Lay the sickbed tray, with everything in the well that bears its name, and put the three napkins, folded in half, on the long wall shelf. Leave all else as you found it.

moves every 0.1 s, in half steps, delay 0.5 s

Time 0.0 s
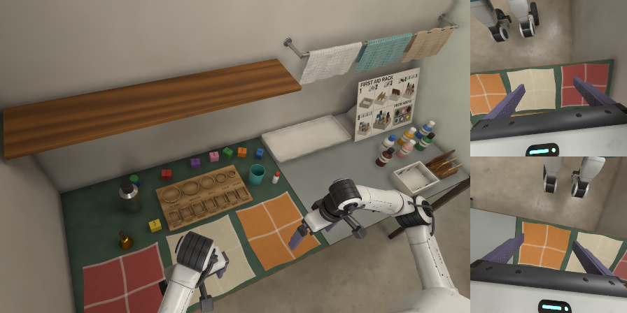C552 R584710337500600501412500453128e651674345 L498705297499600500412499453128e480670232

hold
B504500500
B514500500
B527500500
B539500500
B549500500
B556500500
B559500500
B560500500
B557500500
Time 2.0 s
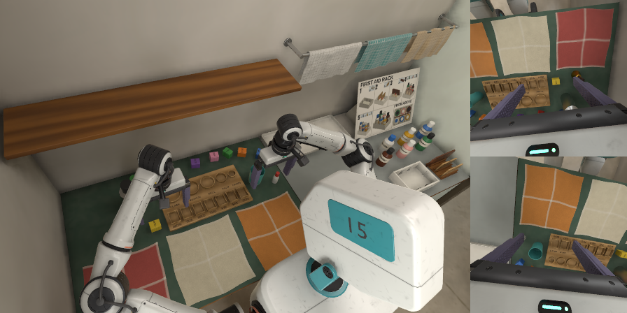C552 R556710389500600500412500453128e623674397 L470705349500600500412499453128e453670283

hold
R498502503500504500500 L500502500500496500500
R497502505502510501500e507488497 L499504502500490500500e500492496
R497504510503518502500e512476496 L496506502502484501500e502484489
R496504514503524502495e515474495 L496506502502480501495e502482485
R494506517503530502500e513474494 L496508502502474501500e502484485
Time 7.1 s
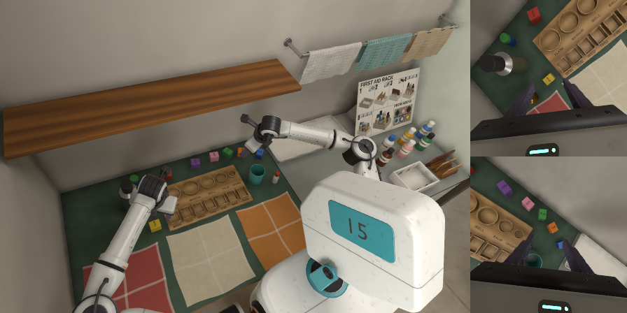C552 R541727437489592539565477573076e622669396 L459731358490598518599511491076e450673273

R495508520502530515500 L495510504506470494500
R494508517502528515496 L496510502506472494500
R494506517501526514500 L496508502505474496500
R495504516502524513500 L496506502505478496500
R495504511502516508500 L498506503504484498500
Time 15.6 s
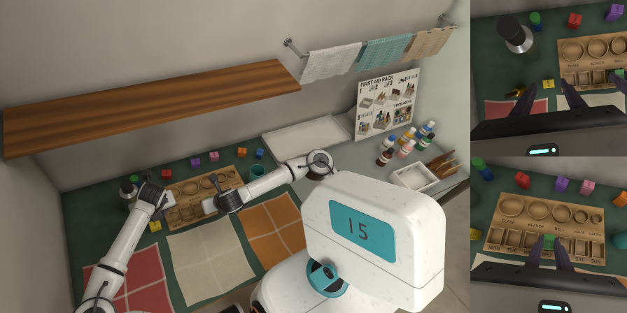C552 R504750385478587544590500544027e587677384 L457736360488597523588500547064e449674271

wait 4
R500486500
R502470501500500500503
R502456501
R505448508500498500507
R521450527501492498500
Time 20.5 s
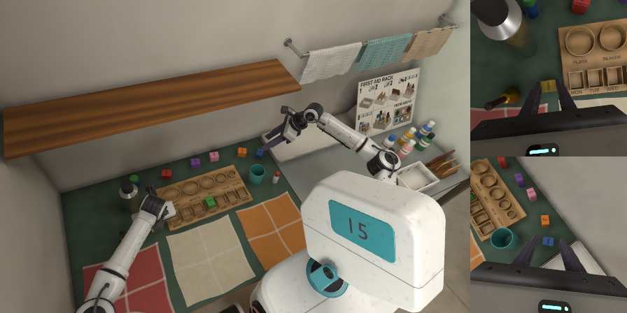C552 R560733452452587514529501596057e652685396 L456752360489597523589499546037e448680271

L528498515500534500500
L528500515500534500500
L528502515500534500500
L528502515500534500500
L528500515501534498500
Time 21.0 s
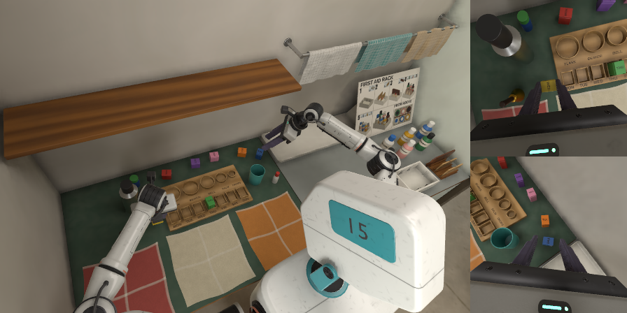C552 R560733452452587514529501596057e652685396 L459740362492597524594500533037e449676272

L527500514501534498500
L527502514500534500500
L528502515500534500500
L529500513500534500500
L526500511500534500500e506492518
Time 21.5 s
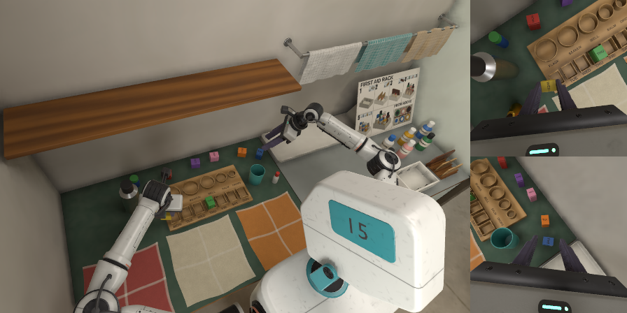C552 R560733452452587514529501596057e652685396 L468740366501597525600500498037e450677276

L525500513500534500500e506494520
Re500494500 L527500514500532500500
L528500512500532500500
L528502512500534500500
L528502512501534498500
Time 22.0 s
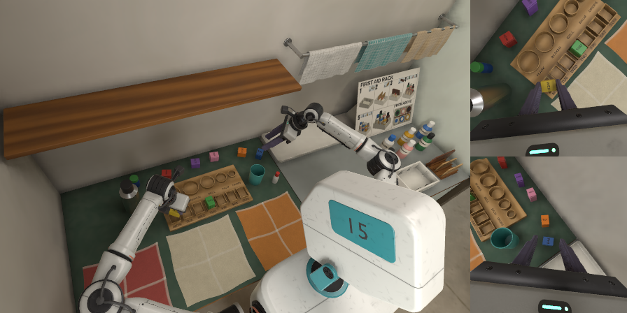C552 R560733452452587514529501596057e652685396 L475740370509597524595499468037e450677281

L527500514501534498500
L526500511500534500500
L526500511500534500500
L528500512502534501500
L528504512500530500500
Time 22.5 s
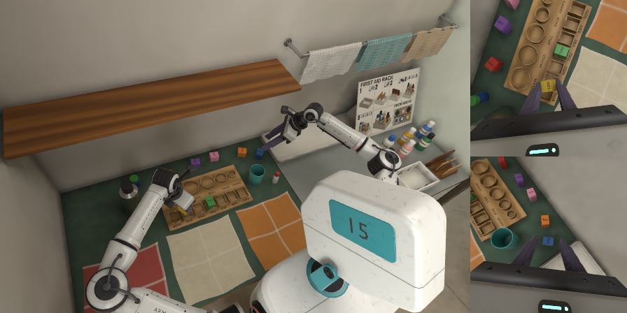C552 R560733451452587514529501596057e652684396 L482740373516597520579499439037e452677287

L525510513500526500500
L519516511500516500500
L516520508
L510514503
hold
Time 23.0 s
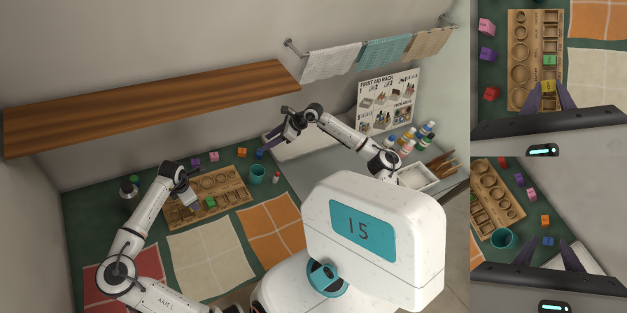C552 R560733451453587514529501596057e652684396 L490740377522597514555500416037e455678295

L500500500
hold
L500502500
L498508499
L497512498
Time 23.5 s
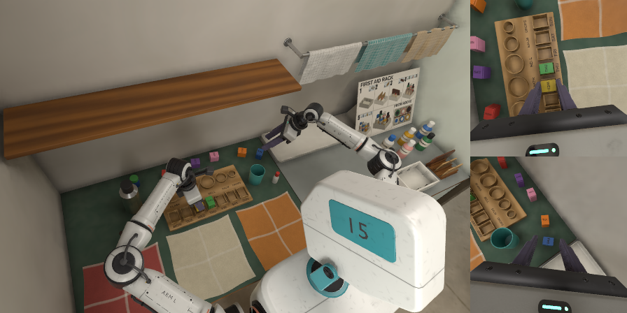C552 R560733452452587514529501596057e652684396 L495744379523597510544499410037e457680300

L498516499
L500516500
L500516500
L500514500
L500508500
hold
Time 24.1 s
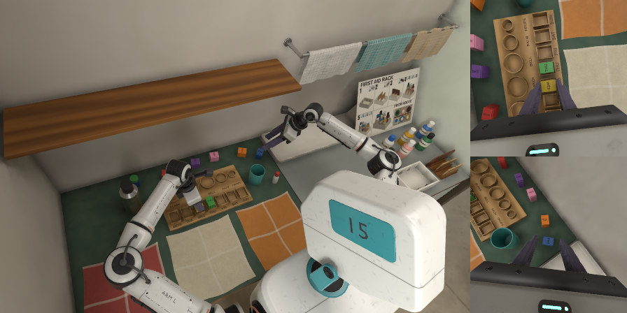C552 R560733451452587514529501596057e652684396 L495746379523597511544499410037e456681300

hold
hold
hold
L500502500
hold
hold
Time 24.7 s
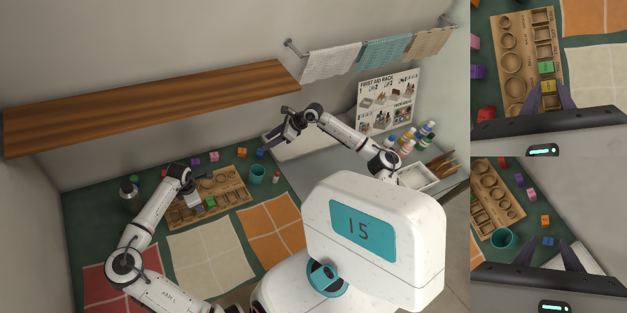C552 R560733451452587514529501596057e652684396 L495749379523597511544499410037e456682300

L500502500500500500515
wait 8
L500486500
L500468500500500500504
L496454502500496500500
L492450509501492498500
L483464520502482497500
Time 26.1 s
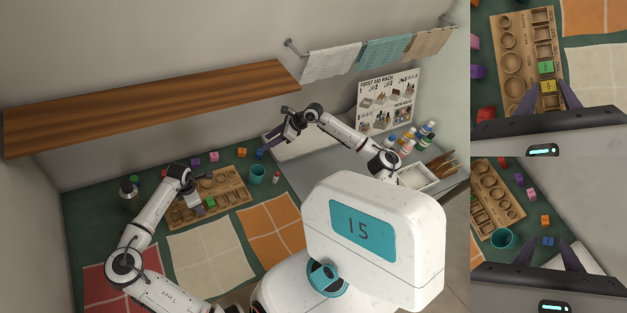C552 R560733452452587514529501596057e652684396 L495750379523597511544499410052e456682300

L475484529503472495500
L470496533503468495500e501496498
L468500534503466495500e501496498
L468500534506466494500
L466500536508466495500
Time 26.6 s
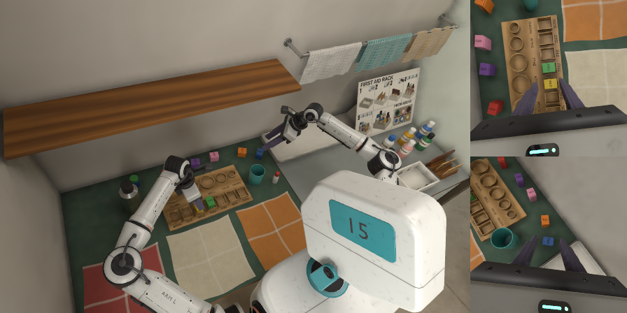C552 R560733451452587514529501596057e652684396 L493740381524596513548500412056e457679299

L466502536507466497500
L466502536505466496500
L468500534507466497500
L468500534507466497500
L466500533507468497500
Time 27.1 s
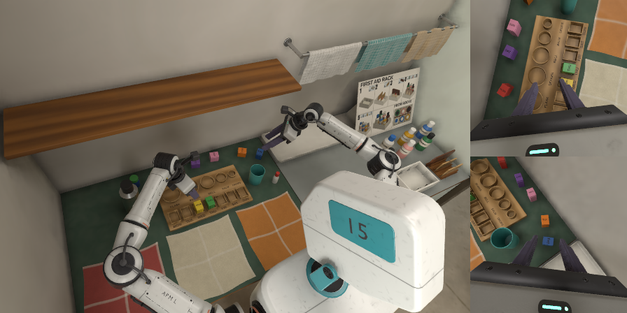C552 R560733452452587514529501596057e652684396 L485739390523594524573499432056e457678299

L466500533508468498500
L465500535508466498500
L465500535507466500504
L466500533507466500500
L465500530507466500500
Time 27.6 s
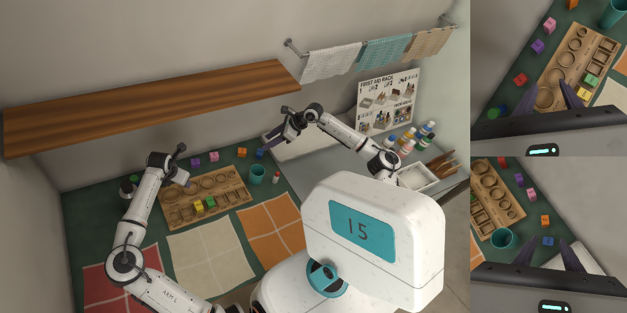C552 R560733451452587514529501596057e652684396 L475739400517592535591499459056e457679300

L462502531509468501497
L467508531509470501500
L477528526504478500500
L486542519502486501500e510510518
L492544514
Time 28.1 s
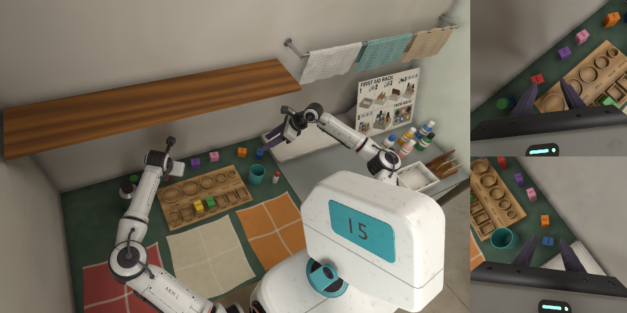C552 R560733452452587514529501596057e652684396 L466739409505589545600499491060e458679303

L498540508502498501500
L500536504
L501528505
L501518503
hold
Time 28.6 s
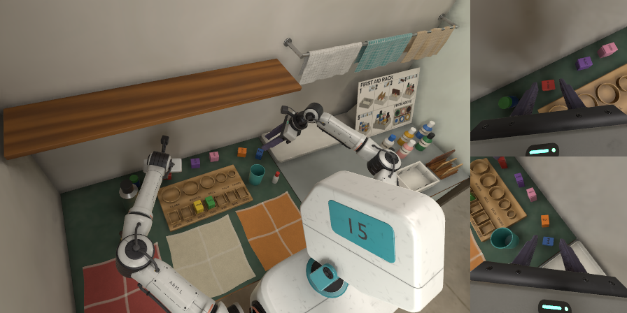C552 R560733452452587514529501596057e652684396 L459746416495587549599499512057e461681307

hold
L498498499500500500475
hold
hold
hold
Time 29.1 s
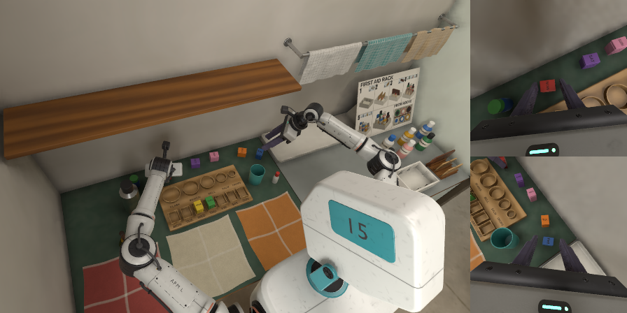C552 R560733452452587514529501596057e652684396 L459753417494587549599500512057e462685309

hold
hold
L502500501500500500494
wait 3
L498486499
L499470497
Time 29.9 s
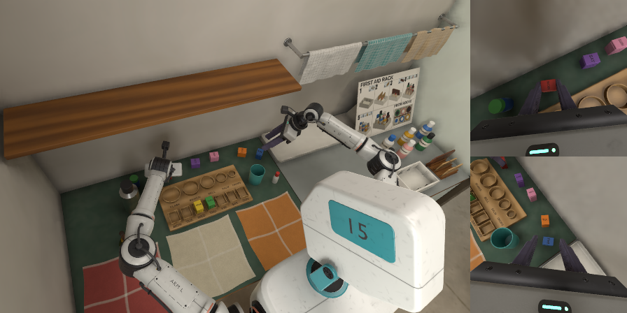C552 R560733452452587514529501596057e652684396 L458753417494587549599500512037e461685309

L500452496
L503444490500504500500
L505446480500512500500
L509456470498522499500
L512476465498528499500
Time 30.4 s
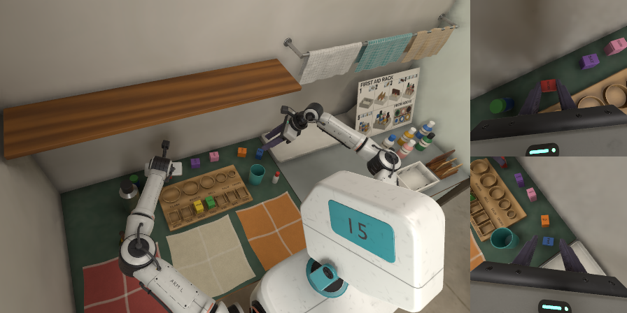C552 R560733452452587514529501596057e652684396 L458751417494587550599500512037e461684309

L514494462500532500500
L513502459500534500500
L514500457499534497500
L514502457498534499500
L513502459500534500500
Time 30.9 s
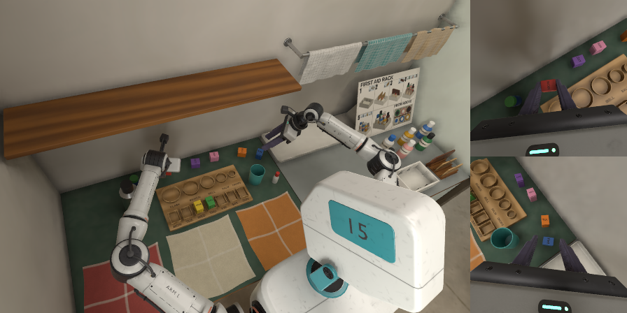C552 R560733451452587514528501596057e652684396 L460737412500587550600500500037e459679304

L513500459500534500500
L514500457498534499500
L514502457498534499500
L514502457500532500500e493502481
L514502457500532500500e494500480
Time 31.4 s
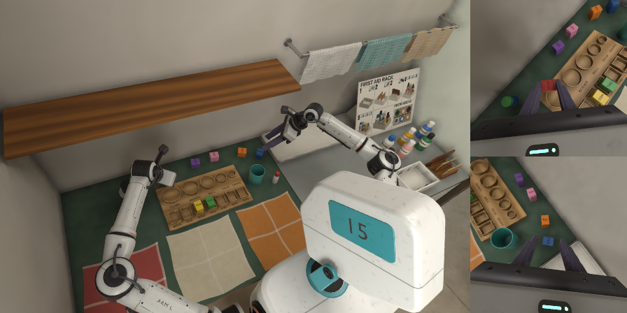C552 R560733451452587514529501596057e652684396 L464737400516587547595500468037e454681294

L513500456498534499500
L513502456498534499500
L511502455500534500500
L513502456500534500500
L512504458498532499500
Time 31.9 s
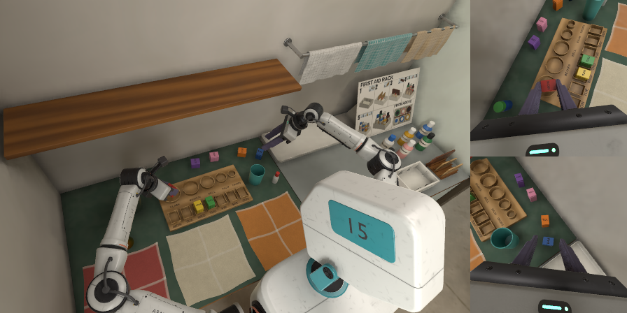C552 R560733452452587514529501596057e652684396 L468738388530587540580500440037e451684286

L513512459498528499500
L511522462500524500500
L508526475500514500500
L507526488
L503516495
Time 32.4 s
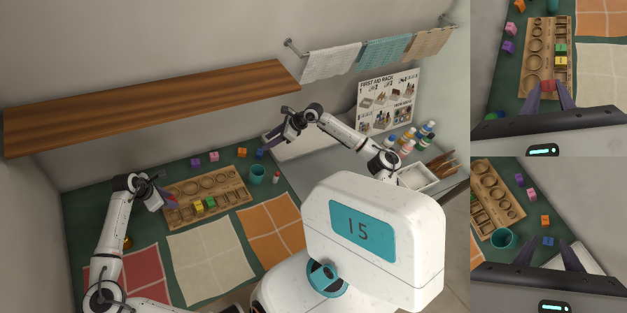C552 R560733451452587514529501596057e652684396 L472738376541587528556500417037e449685282

hold
L500500500
hold
hold
L497506501
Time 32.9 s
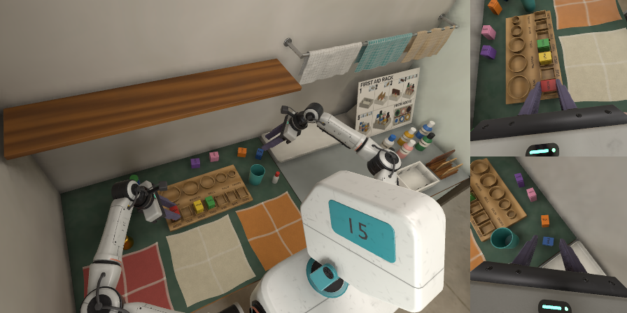C552 R560733452452587514529501596057e652684396 L475744369545587521544500410037e449688279

L495512501
L496514502
L499516502
L500516500
L500516500
hold
L500502500
